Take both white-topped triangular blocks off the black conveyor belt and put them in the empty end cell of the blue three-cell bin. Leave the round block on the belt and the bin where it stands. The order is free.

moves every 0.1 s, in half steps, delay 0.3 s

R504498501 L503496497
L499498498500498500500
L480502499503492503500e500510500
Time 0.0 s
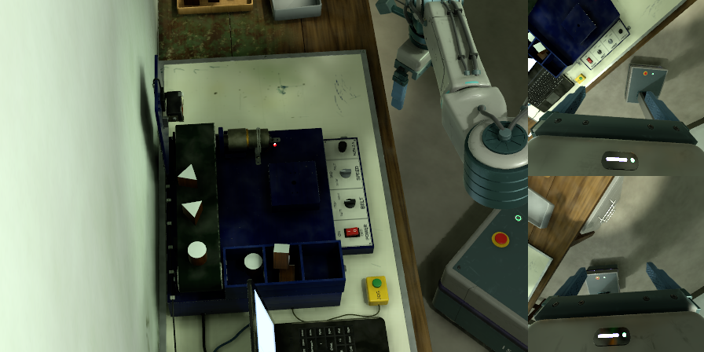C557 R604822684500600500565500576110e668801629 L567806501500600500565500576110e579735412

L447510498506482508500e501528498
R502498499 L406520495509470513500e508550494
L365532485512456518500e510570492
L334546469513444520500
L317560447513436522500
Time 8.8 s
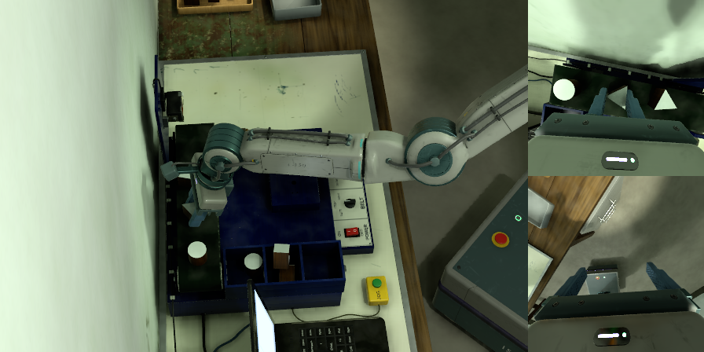C557 R604822684500600500565500576110e668801629 L464862466467594494481500598033e571796459

L504486501
R502496501
hold
hold
hold
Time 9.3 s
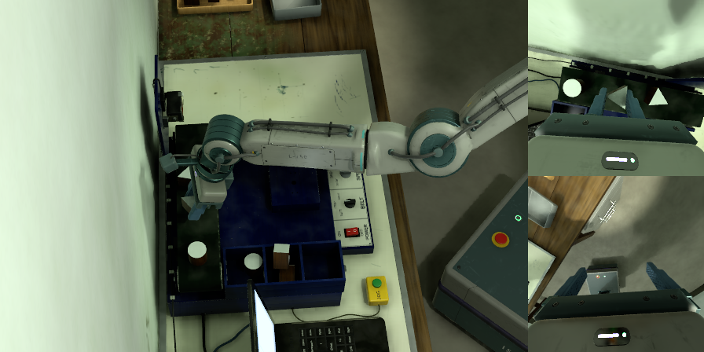C557 R604816684500600500565500576110e668795629 L464856466467594494481500598033e571790459

L515494500
L525494501
L537494500
L545492502500502500500
L555492503
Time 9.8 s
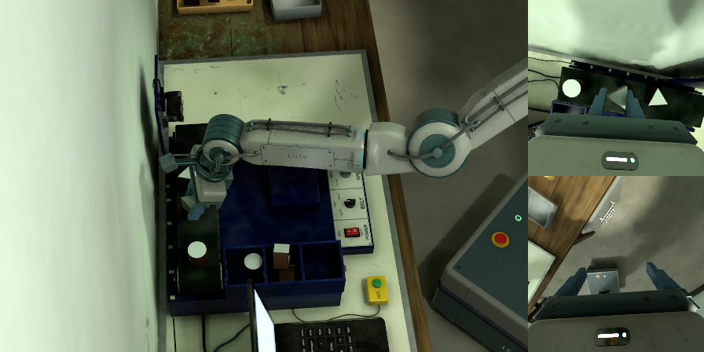C557 R604816684500600500565500576110e668795629 L464856466467594494481500598033e572790458

L563494505500504500500
L573496508
L579500507502504501500
L585500507502504501500
L590502504
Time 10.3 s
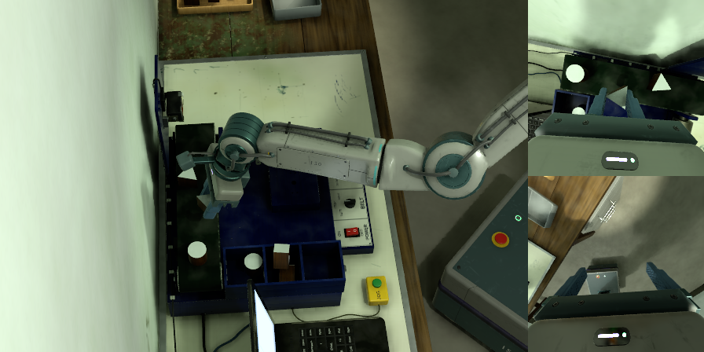C557 R604816684500600500565500576110e668795629 L472855467467594493482500598033e579793448

L593502503501504498500
L596504499501504498500
L597506496501506498500
L598508492
L596508483500506500500
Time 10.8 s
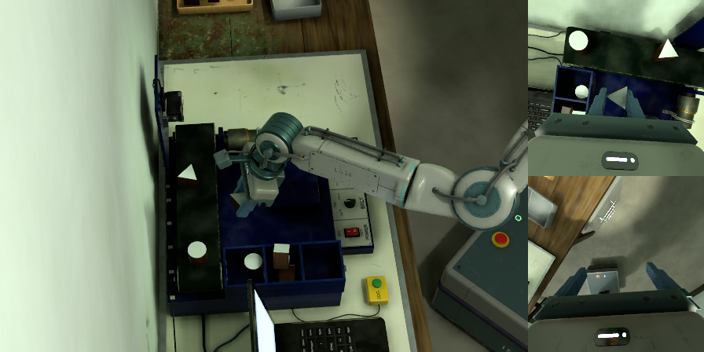C557 R604816684500600500565500576110e668795629 L489856468466594495484500599033e589793433

L592510476
L586512468500504500500
L579514462501504498500
L569512455501504498500
L560510448501504498500
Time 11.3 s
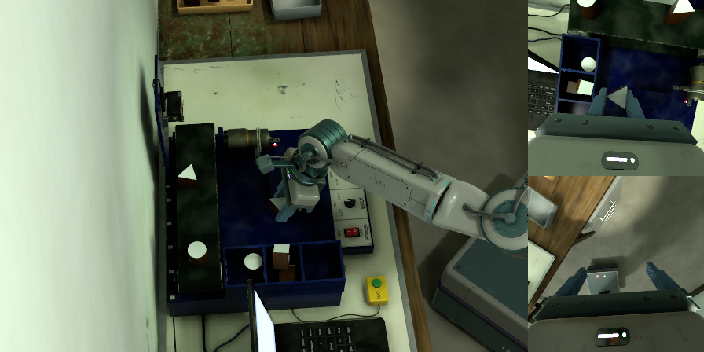C557 R604816684500600500565500576110e668795629 L509859465466594496488500599033e599781414

L548508445500504500500
L539506442500504500500
L529504446
L523502448500502500500
L517500455500502500500
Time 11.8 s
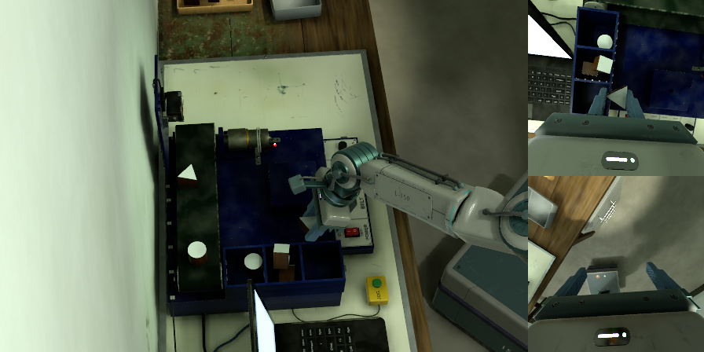C557 R604816684500600500565500576110e668795629 L521861457466594497490500600033e599767405

L513500462
L509498475
hold
hold
hold
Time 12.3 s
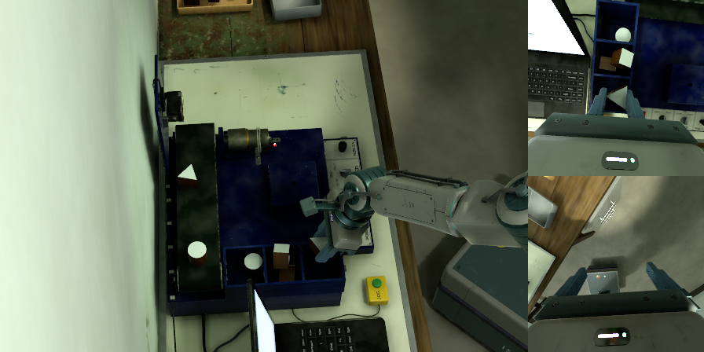C557 R604816684500600500565500576110e668795629 L525863447466594497492500600033e594751403

hold
L504496499
L506500500
L510504501
L513506499
L513506499
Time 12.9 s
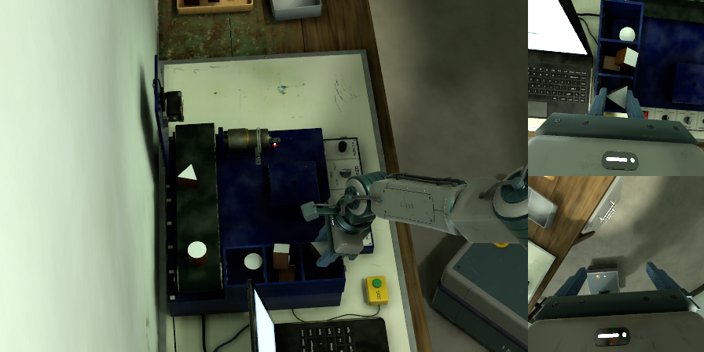C557 R604816684500600500565500576110e668795629 L525863445466594497492500600033e593749403

L511508499
L511508499
L511510499
L509510498
L508510500
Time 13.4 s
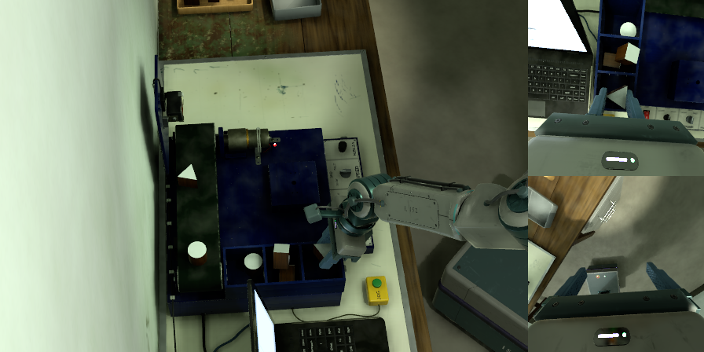C557 R604816684500600500565500576110e668795629 L527865445466594497492500600033e596752402

L508512500
L506510500
L506510500
L504510499
L504512499
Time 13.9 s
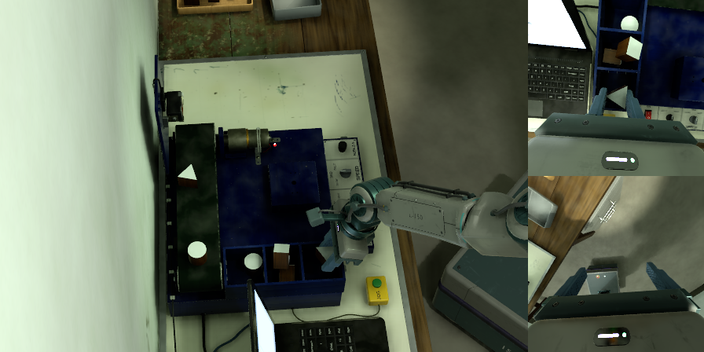C557 R604816684500600500565500576110e668795629 L528869445466594497492500600033e600759401

L504512499
L504510499
L506512500
L504510499
L504512499
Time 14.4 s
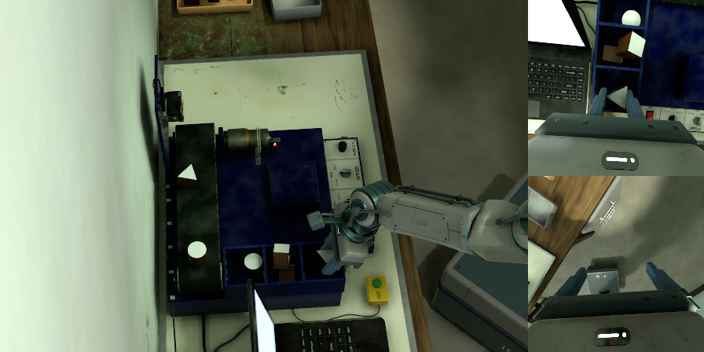C557 R604816684500600500565500576110e668795629 L528872445466594497492500600033e603764402

L502510501
L504512501
L504512501
L502512501
L502510499
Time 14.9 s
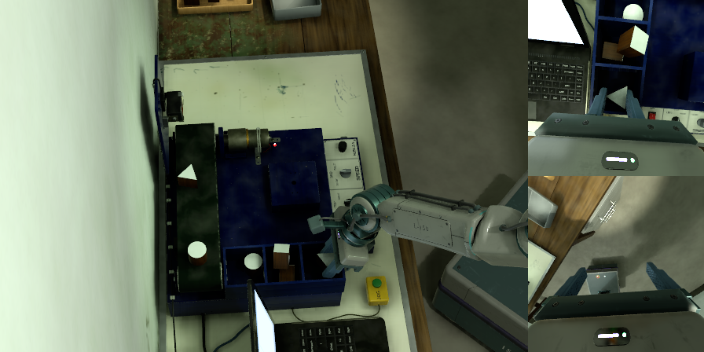C557 R604816684500600500565500576110e668795629 L528874445466594497492500600033e605768402

L502510499
hold
hold
hold
hold
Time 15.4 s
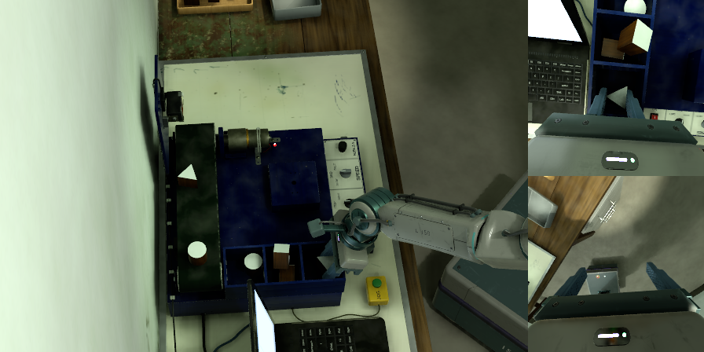C557 R604816684500600500565500576110e668795629 L528877445466594497492500600033e608773403

hold
L504498501
hold
L506500502
L504500499
L504502499
L502496501
hold
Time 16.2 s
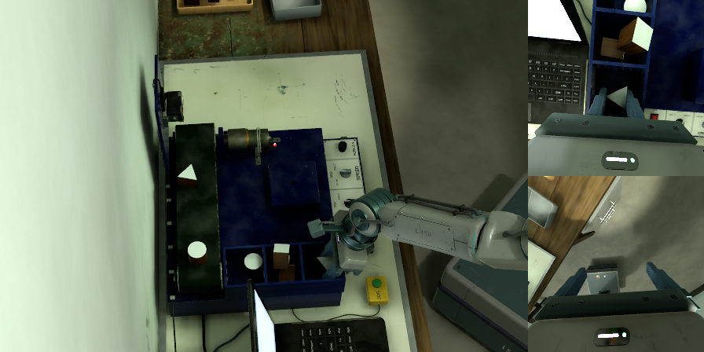C557 R604816684500600500565500576110e668795629 L528878445466594497492500600033e608774404

L502496499
hold
hold
hold
L504496499
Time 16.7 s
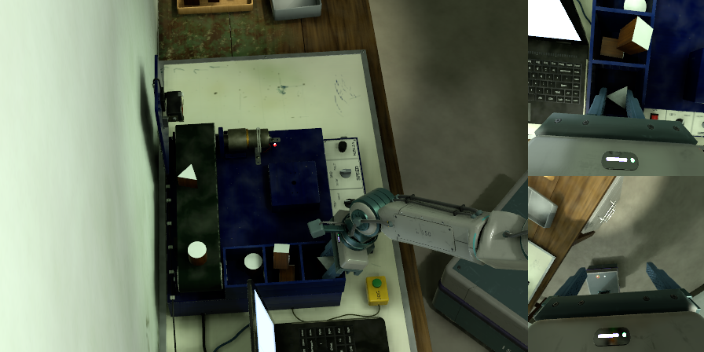C557 R604816684500600500565500576110e668795629 L528878445466594497492500600033e608774404

L504496499500500500514
L504496499500500500506
hold
hold
hold
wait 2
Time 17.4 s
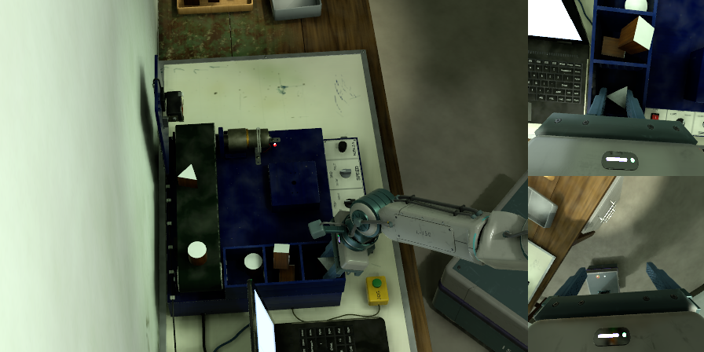C557 R604816684500600500565500576110e668795629 L529878445466594497492500600039e608774403

L502486499
L504476499
L504468499
L504466499
L501464498
L500464500
L496464499
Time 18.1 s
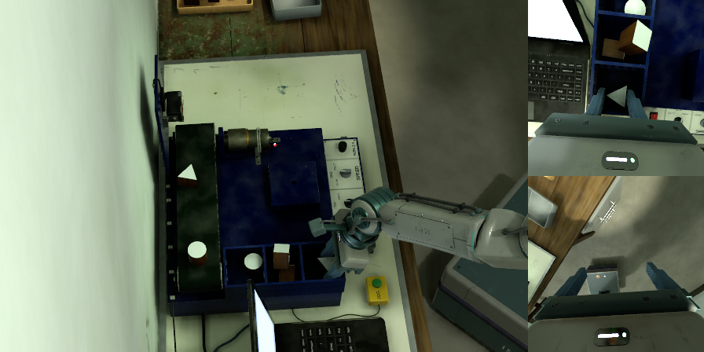C557 R604816684500600500565500576110e668795629 L529875445466594497492500600039e606770402

L496466501
L492466500
L491470502
L491476502
hold
